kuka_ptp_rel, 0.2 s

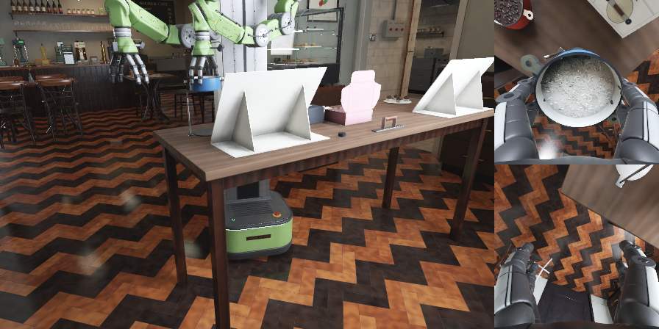R joints 46 2 64 49 116 153 22, 408 -536 1052, 0 0 -100, 67 74 0, 126, tips 18 -74 147, 18 74 147, -18 74 147, -18 -74 147. L joints -57 24 36 52 120 147 -36, 369 -249 1037, 0 0 -100, 83 -55 0, 112, tips 19 67 147, 18 -61 148, -18 -61 148, -18 66 146. Torso joints 826. Base. Camera 1716 -328 1160, -92 17 -34, 19 98 -2

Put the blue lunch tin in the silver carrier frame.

L: PTP_REL {A1 0.04, A2 0.09, A3 -2.54, A4 1.28, A5 2.06, A6 -2.58, A7 2.02}
L: GRIP(97.6)
